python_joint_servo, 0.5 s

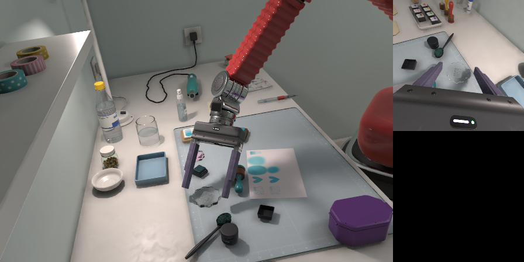R joints -42 45 98 80 38 55, 420 588 38, -12 71 -69, 99 16 0, 100. Camera -9 1098 598, 56 -66 -50, -80 -59 -12
arm.servo_j([-0.740, 0.781, 1.711, 1.402, 0.661, 0.965])
arm.gripper.move(0.100)

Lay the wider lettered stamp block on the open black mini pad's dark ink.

arm.servo_j([-0.744, 0.805, 1.705, 1.428, 0.655, 0.937])
